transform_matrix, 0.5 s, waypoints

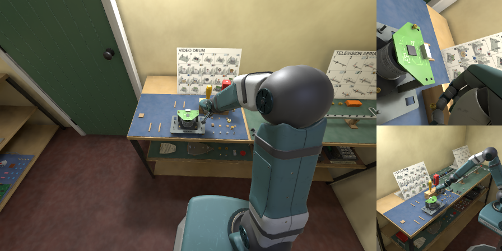R 571 181 109, 20 -21 -96, 77 64 2, 0, tips 17 38 106, 19 52 107, 7 44 67. Base. Head 10 53. Camera 13 186 729, 59 11 -80, 18 -98 0
matrix: -0.609 0.768 0.197 0.571 0.740 0.640 -0.206 0.181 -0.285 0.020 -0.958 0.109; gripper: 0.000; thumb: 0.017 0.038 0.106; index: 0.019 0.052 0.107; middle: 0.007 0.044 0.067
base: 0.000 0.000 0.000
head: 0.177 0.923

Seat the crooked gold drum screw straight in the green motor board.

matrix: -0.423 0.904 0.061 0.568 0.898 0.428 -0.104 0.156 -0.120 0.010 -0.993 0.105; thumb: 0.018 0.040 0.105; index: 0.019 0.050 0.106
head: 0.174 0.923
